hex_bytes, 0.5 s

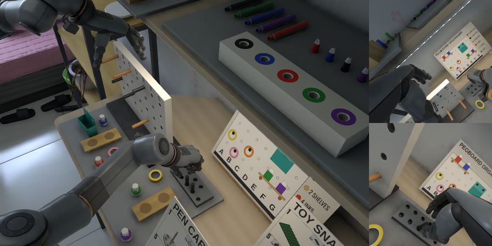R 2 827 584, 2 100 -1, 83 -2 56, 27, tips 17 25 123, 26 69 124, 6 68 124, -13 40 67. L -165 489 687, 0 100 0, -90 0 -44, 96, tips 17 13 122, 29 -106 123, 6 -107 125, -18 -107 121. Camera 921, 0 73 69, 100 0 0

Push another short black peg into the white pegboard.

7E280D95483F83C846B8B800800800800800800800800800800800800800800800800800800000800800800800800800800800800800800800
